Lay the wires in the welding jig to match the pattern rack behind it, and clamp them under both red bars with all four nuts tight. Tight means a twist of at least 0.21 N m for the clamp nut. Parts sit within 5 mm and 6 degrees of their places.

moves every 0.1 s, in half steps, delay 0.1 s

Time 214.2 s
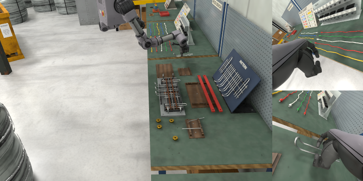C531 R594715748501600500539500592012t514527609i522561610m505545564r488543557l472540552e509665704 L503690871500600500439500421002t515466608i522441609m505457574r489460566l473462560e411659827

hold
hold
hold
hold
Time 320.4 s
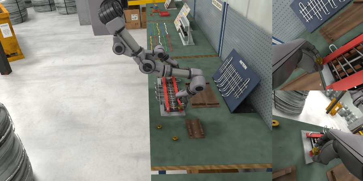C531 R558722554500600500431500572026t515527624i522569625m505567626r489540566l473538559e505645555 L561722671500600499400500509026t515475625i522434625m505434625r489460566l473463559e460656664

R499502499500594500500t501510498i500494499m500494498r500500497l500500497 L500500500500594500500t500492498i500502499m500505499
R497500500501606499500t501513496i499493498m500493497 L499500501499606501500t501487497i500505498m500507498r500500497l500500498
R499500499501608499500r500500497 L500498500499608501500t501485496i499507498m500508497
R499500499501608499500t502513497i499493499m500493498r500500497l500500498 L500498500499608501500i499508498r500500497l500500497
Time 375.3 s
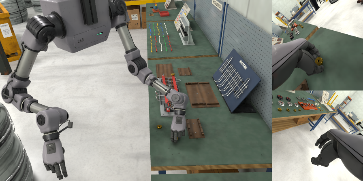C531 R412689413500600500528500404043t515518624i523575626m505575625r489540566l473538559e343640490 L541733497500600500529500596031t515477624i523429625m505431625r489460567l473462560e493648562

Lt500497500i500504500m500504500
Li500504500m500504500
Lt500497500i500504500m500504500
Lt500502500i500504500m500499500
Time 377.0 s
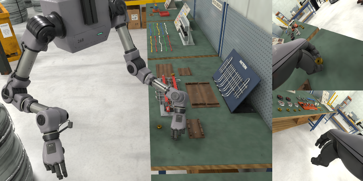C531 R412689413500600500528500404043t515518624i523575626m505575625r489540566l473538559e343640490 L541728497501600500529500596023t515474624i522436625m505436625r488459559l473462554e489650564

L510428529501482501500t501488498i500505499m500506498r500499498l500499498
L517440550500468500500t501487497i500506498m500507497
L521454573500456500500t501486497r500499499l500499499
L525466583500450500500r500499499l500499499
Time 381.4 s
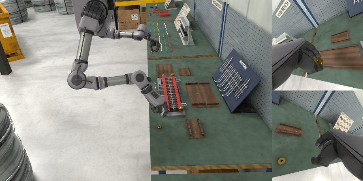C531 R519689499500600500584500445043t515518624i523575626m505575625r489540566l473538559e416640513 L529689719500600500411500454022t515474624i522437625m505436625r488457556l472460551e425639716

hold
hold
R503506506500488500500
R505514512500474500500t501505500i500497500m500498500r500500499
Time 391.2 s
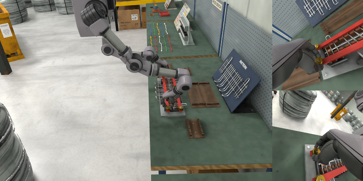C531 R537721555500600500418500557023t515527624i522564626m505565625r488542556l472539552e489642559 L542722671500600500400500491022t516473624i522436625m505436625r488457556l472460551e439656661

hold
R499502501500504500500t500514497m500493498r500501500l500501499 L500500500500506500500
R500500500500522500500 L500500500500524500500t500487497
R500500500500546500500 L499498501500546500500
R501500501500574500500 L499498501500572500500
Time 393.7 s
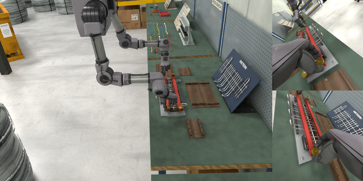C531 R537720555500600499557501582034t515522624i523571626m505571625r488542557l472540552e451655549 L542720671499600501491499600033t516479624i523430625m505430625r488458557l472461552e463653685

R501498499500404500500r500499506l500499505 L500502500499404499500r500501506l500501505
R503498500500402500500i500499500r500499505 L500500500499404499500r500501505l500500504
R503498500501406501500r500499504l500499504 L500500500499406499500r500501504l500500502
R501500501501404501500r500499502l500499502 L497502500501402499500
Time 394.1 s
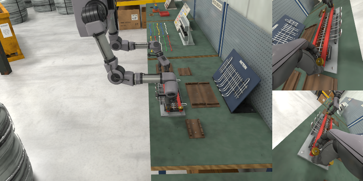C531 R538720555501600499491501600037t515521624i523573625m505572625r489541564l473539558e471651549 L541720671499600500429500571036t515479624i523428625m505428625r489459564l473462559e446656680

R501500501500404503500t500503500m500497500 L499502499501404499500t500498500i500501500m500502500l500500501
R501502501499404501500t500505500i500496500m500495500 L499504499501406499500t500495500i500504500m500505500
R503502503499410501500t500505500m500495500 L500506500501412499500m500505500
R500502503500442503500t500505500m500495500 L501504499503444497500t500495500i500504500m500505500
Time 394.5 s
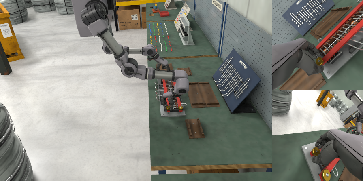C531 R538721555501600500430500571031t515524624i523571625m505569626r489540566l473538559e487643557 L541721671499600499400499509031t515476624i523430625m505431626r489460566l473462560e439656664

R501502501499480501500t500504500i500496500m500494500 L501504499503482497500t500496500i500504500m500505500
R500502500500516500500t500504500m500499500 L499502499503516500500t500501500i500504500m500506500
R500500500500544500500t501500500i500496500 L497502500501544501500i500504500m500501500
R500500500500574500500t501504499i500500499m500497499 L499502501500574500500t500495499i500501500m500502499
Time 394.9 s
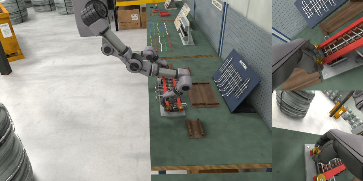C531 R538721555500600500425500566025t514527625i522568625m505567626r489540566l473538559e487643556 L541721671500600500400500503026t515475625i522434625m505435626r489460566l473462560e439656665

R500502500500594500500t502509497i500497499m500492497r500500498l500500498 L499502501499594501500t500489498i500503499m500505498r500500498l500500498
R499502499500602500500t502515496i500495499m500490497r500500497 L500500500499604501500t501484496i500506498m500508497r500500497
R499500499501604499500i500494499l500500497 L499500499499604501500i499507498l500500497
R499500499501606499500m500492497r500500497 L500500500499604501500i499508498m500508497r500500497
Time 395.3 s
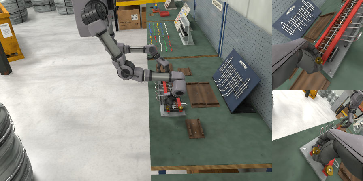C531 R538721555499600499482501598023t515529624i522568625m505565626r489540563l473538558e469651549 L541722671500600501424499564023t515472624i522434625m505435626r489460564l473462558e448655681

R499500499501604499500t501513496r500500497l500500498 L500500500499604501500r500500497l500500498
R499500499501604499500l500500498 L501498499499604501500l500500498
R499500499500604497500r500500497l500500498 L500498500499604501500i499507498r500500497l500500498
R500500500500604497500 L501500499499604501500
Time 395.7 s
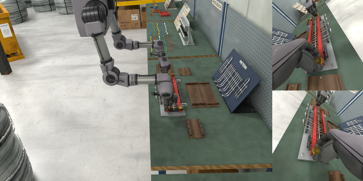C531 R537721555499600500555501583022t515529624i522567625m505565626r489540560l473538555e448656550 L541722671501600501489499599022t515472624i522435625m505436625r489460561l473462555e468652684

R500500500500606497500r500501497l500501498 L501500499500606503500t501485496r500499497l500499498
R500500500499606499500 L501498499500604503500
R500498500499596499500 L501498499500596503500
R501498501499556499500t501513497r500501499l500501498 L500498497501558501500r500499499l500499498
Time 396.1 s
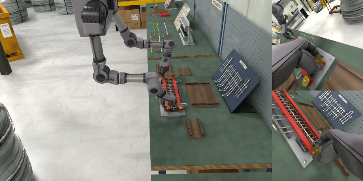C531 R537722555499600501598501522023t515529624i522567625m505565625r488541557l473539553e437656566 L541722671501600499560500580022t516472624i522435625m505436625r488459557l473461553e487646675

R503498500499520499500 L500498497501522501500
hold
Rr500501499l500501499 Lt500485496r500499499l500499499
Rt501510497i500497499m500495498 Lt500489497i500504499m500505498
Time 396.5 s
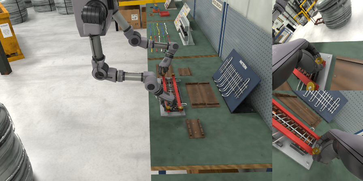C531 R537721555500600501600500506023t514528624i522567625m505565625r488542556l472539551e437656568 L541722671500600499573500568022t516473624i522435625m505436625r488458557l472460552e490645673

R501498499499498499500t500503500i500499500m500499500r500500501 L501498499501496501500t500497500i500501500m500501500
R501498499499486499500t500499500i500501500m500501500r500499501l500499501 L501496499500486500500t500501500i500499500m500499500r500501501l500501501
R500496497499454501500 L501494499501454499500
R500494497499424501500i500501500m500501500 L500494500501424499500i500499500m500499500
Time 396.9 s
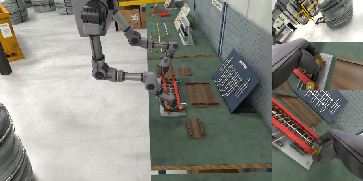C531 R537721555500600500599500514025t515527625i522568625m505566626r488542557l472540551e437656565 L542721671500600500567500575025t516475625i522433625m505435626r488458556l472460551e486647675

R500494500500410500500t500500499i500501500m500501500 L499496501500410500500t500501500m500499500
R499496501503406500500t500497500i500504500m500504500 L499498501497406500500t500503500i500497500m500496500
R500498500501404501500t500494500i501506500m500506500r500499503l500499502 L499500501497404500500t500505500i501495500m500493500r500501503l500501502
R500498497501404501500i500504500r500499505l500499505 L500500500499404499500t500504500r500501505l500501504
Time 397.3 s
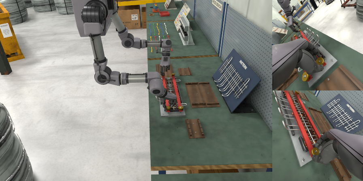C531 R537720555500600499570500572030t514525624i523571625m505569626r488542557l472539552e447656551 L542720671500600500507500600029t515476625i522431625m505432626r488458557l472461552e468652684

R500500500501404501500i500501500r500499506 L499500501499406499500t500502500r500501506l500502505
R499500499501406501500t500499500i500498500r500499506l500499505 L497500500499406499500r500501506l500501505
R500498500503406503500 L499500501501406499500
R501498499500404503500i500499500r500500503l500500503 L500500500501406499500l500500502
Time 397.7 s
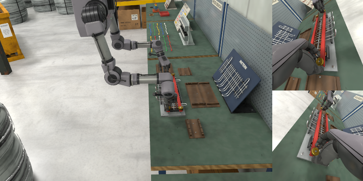C531 R538720555501600500508500600037t514521624i523573625m505572626r489540564l473538557e465652548 L541720671499600500442500581037t515479625i523428625m505427626r489460564l473463558e450655683

R503500500500402503500 L500502500500404497500t500499500r500500501
R500502503500404503500t501502500i500499500m500497499l500500501 L500504500500404497500t500497500i500502500m500503500l500500501
R499504501500406503500t501505500i500496500m500494499 L499506499501406499500t500494500i500505500m500506500
R499504501499412501500 L499506499501412499500
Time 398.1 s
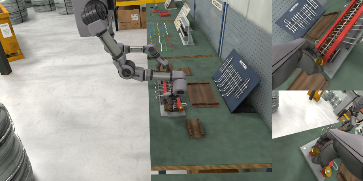C531 R538721555501600500442500582035t515522624i523572625m505571625r489540566l473538560e485645555 L541721671499600499403500525034t515478625i523429625m505429626r489460566l473462559e440656668

R499502501499444501500t500504500i500496500m500496500 L500504497501446499500t500495500i500505500m500506500
R499502501499480501500t500504500i500496500m500501500 L499504499t500498500i500505500m500506500
R500500500499516501500i500496500 L500502500503516500500t500501500i500505500m500501500
R500500500499544501500t500504500i500501500 L499502501503546500500t500495499i500501500m500503499
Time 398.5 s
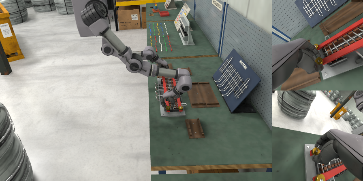C531 R538721555500600500420500560026t515527624i522568625m505568625r489540566l473537560e489642558 L542721671500600499400500494025t515474625i522434626m505434626r489460566l473462560e439656663

R497502500500572500500t500502499i500498499m500497499 L499502501501574501500t501489497i500503498m500504497r500499498l500500498
R497502500500594500500t501508498i500495499m500494499r500500498l500500498 L499502501500594500500t501483496i500505498m500507497r500500497
R497502500501602499500t501512496i499491498m500492498r500500497 L500500500499602499500t501485496i499507498l500500497
R500500500501606499500l500500497 L500498500499606501500t500486496r500500497
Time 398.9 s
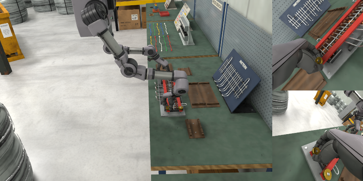C531 R538722555500600499464501593024t515528624i522567625m505567625r489540565l473537559e474650550 L541722671500600501413500549022t516472624i522434625m505435625r489460564l473462558e445656678

R499500499501604499500t502513496r500500497 L501498499499604501500m500507497r500500497l500500498
R499500499501606499500t502513497r500500497l500500498 L503500500499606501500l500500498
R499500499501602499500l500500498 L503500500499602501500r500500497l500500498
R500500500501602499500r500500497l500500498 L503498500499604501500
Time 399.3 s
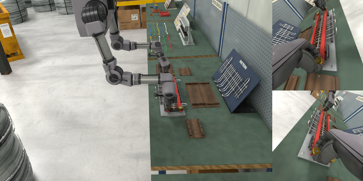C531 R537722555499600499539501592023t515529624i522567625m505566625r489540561l473537556e453655548 L541722671500600501471499596022t515472624i522435625m505435625r489460560l473462555e463653685

R500500500500604497500 L503498500499606501500m500507498r500499497l500499498
R501500499499606499500r500501497l500501498 L501498499499606501500
R501500499499604499500 L503498497500604503500
R501500499499594499500t501509498i500495499m500496499l500500499 L503498497500596503500t500490498i500505499m500505499l500500499
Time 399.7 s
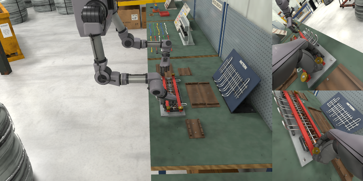C531 R537722555499600501592501540023t515529624i522567625m505566625r488541558l473538554e439656562 L541722672501600500544500590022t515472624i522435625m505435625r488459557l473462553e483648677

R501498499497554497500t500503500i500498500m500499500r500499501l500499501 L503496497501556501500t500497500i500501500m500501500l500501500
R501498499496506498500t499500500i500501500m500501500 L502496496501506501500t500501500i500499500m500499500r500500501l500500501
R500496497497458500500 L500496497501458501500l500500501
R500494497500424500500t500500499i500501500m500501500 L501494499500424500500t500500499m500499499
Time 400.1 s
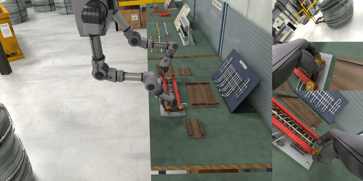C531 R537721555500600500599500513025t515527625i522568625m505567625r489540558l473537554e437656565 L542721671500600500567500574025t516474625i522433626m505434626r488459557l473462553e487646675

R500494497500406500500t500500499i500501500m500502500 L497496500500408500500t500500499i500499500m500498500
R500496500500404500500t500497500i500503500m500504500 L499496501500404500500t500502500i500497500m500496500
R500498500501404501500t500496500i500504500m500504500 L499498501500406500500t500504500i500495500m500494500r500501503l500500502
R500500500501404501500t500496500r500500501l500500501 L499500499499404499500r500501505l500501504
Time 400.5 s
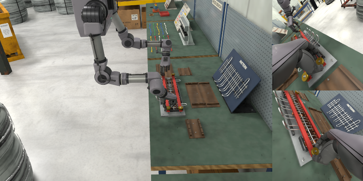C531 R537721555500600499570501571029t515526624i523570625m505570625r489540559l473537554e447656551 L542720671500600501507499600029t515475624i522431626m505431625r488459558l473462554e468652684

R501498499503404500500t500497500i500501500r500500504l500500503 L499500499499406499500r500501506l500501504
R500498500501404501500m500501500r500500505l500500504 L499500501499404499500r500500505l500500503
R501500499501404501500r500500505 L500500500499404499500l500500502
R501500501501406501500t500499500r500500504l500500502 L500502500500406497500
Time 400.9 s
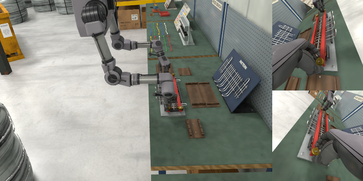C531 R538720555501600499508501600035t515522624i523572626m505572625r489540563l473537557e466652548 L541720671499600500442499581036t515479624i523428626m505428625r489460565l473462558e450655683

R501500501501404501500 L499502499501406499500r500500501l500500501
R499500501500404503500t500501500i500497500m500498500l500500501 L499502499501406499500t500498500i500503500m500502500
R501502501499404501500t500504500i499494500m500496500 L500504500501406499500t500496500i499506500m500505500
R501504501499414501500m500496500 L500506500501414499500
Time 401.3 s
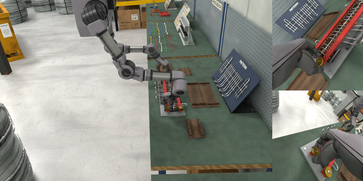C531 R538721554501600500443500582034t515522624i523571626m505571625r489540566l473537559e484645555 L541721671499600499403499526034t515478624i523429626m505428625r489460566l473462559e440656668

R500502503499442501500t500504500i499494499m500496500 L499506499503444497500t500496500i499506500m500505500
R499502501499478501500t500503500i500499499m500495500 L499504499503480497500t500497500i499506499m500505500
R499502501499516501500t500503500m500500501 L499502499503516500500t500500501i500504500m500505500
R500500500500544500500t501500500i500499500m500501500 L500502500501544501500t500499500i500503499m500501500
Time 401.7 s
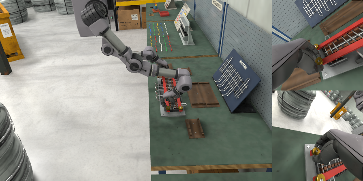C531 R538722555500600500420500560026t515526624i522567625m505567625r489540566l473537559e489642558 L541721671500600500400500495025t515474624i522434626m505434625r489460566l473462559e439656663

R499500499500572500500t501505499i500495500m500497499r500500499l500500499 L499502501500572500500t500493499i500505499m500502499r500500498l500500499
R499502499500592500500t501510498i499492499m500494498r500500497l500500497 L497502503500594500500t501486496i499507498m500503498r500500497l500500497
R499502499501604499500t501512497i499492498m500493497 L499500501500604500500t501486496m500505497
R500500500501602499500t501512497i499491498m500492498r500500497 L500500500499604501500t500486496i499510497m500507497r500500497
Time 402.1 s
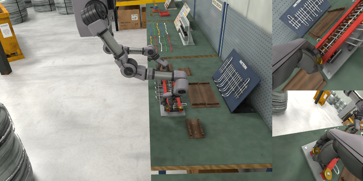C531 R538722555500600499465501594023t515529624i522567626m505567625r489540564l473537557e474650550 L541722671500600501413500549023t516472624i522435626m505434625r489460564l473462558e445656678

R500500500501604499500m500493498r500500497l500500498 L501498501499604501500t500487497r500500497l500500498
R501500499501604499500l500500498 L501498501499604501500m500507498l500500498
R500500497501604499500t501512497r500500497l500500498 L503498500499604501500r500500497l500500498
R500500497500602497500r500501497l500501498 L503498500499602501500l500499498
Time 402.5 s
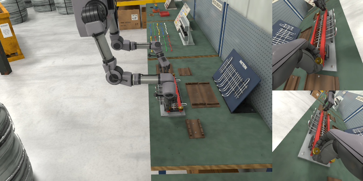C531 R537722555499600500539501592023t515529624i522566626m505566625r489540561l473537555e453655548 L541722671501600501470499595022t515473624i522436625m505435625r489460561l473462555e462653685

R500502497500606497500 L503498500499606501500
R501502499499604499500 L503498500500606503500r500499498l500499498
R500500497499602499500r500501498l500501498 L504498499501604501500
R500500497499594499500 L504498499501596501500
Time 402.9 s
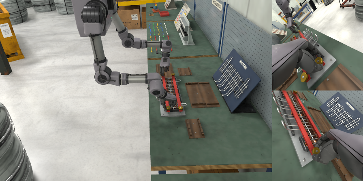C531 R537722555499600501592501539023t516529624i522566626m505566625r488541558l473538553e439656562 L541722671501600500545500589022t515473624i522436625m505435625r488459558l473461553e483648677

R501500499499556499500 L503498497501558501500r500499498l500499498
R501500499497520500500r500501499l500501499 L503498497501522501500
hold
L503498497t500491498i499507499m500504499r500499499l500499500
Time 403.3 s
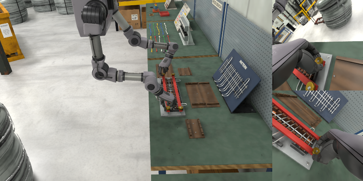C531 R537722555500600501600500505023t516528624i522566626m505565625r488542556l472539551e437656569 L541722671500600500573500568022t515473624i522436625m505435625r488458556l472460551e490645673

Rt500509498i500494499m500496499 Lt500493498i500505499m500503499r500499500
R500500497500496500500t500503500i500498500m500499500 L503498497500496500500t500498500i500502500m500501500r500500501
R500498497500486500500t500499500i500501500m500501500 L503496497500486500500t500501500i500500499m500500499r500501501l500501500
R500496497500454500500 L501494499500454500500m500499500r500501500
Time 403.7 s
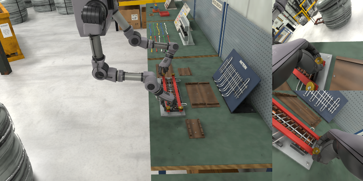C531 R537722555500600500600500507024t516528624i522567626m505566626r488543556l472540551e437656568 L541722671500600500571500570024t516474624i522435626m505435625r488458556l472460551e489645673

R501494499500422500500t500499500i500501500m500501500 L501494499500424500500i500500499
R500494500500406500500t500499500m500501500 L499496501500408500500t500501500i500500499m500498500
R501496501501402501500t500497500i500503500m500504500 L499498501499406499500t500503500i500497500m500496500
R500498500501402501500t500495500i501505499m500505500r500499503l500499503 L496500501499404499500t500505500i501493500m500494500r500501503l500501503
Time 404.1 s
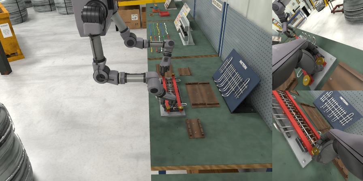C531 R537721555500600499582500558027t516526624i522569626m505567626r488543556l472540551e444656554 L542721671500600501524499597027t515475625i522433625m505433625r488458556l472461551e474651682

R500498500503404500500r500498506l500499504 L497500500499404499500t500504500r500501505l500501504
R499498501503404500500t499497500i500502499r500497507l500499504 L497500500499404499500t500502500i500497500r500501508l500501506
R501498501501404501500r500499506l500499505 L497502500499406499500r500501506l500501505
R501498501501402501500i500499500r500500504l500499504 L499502501499406499500r500500505l500501504
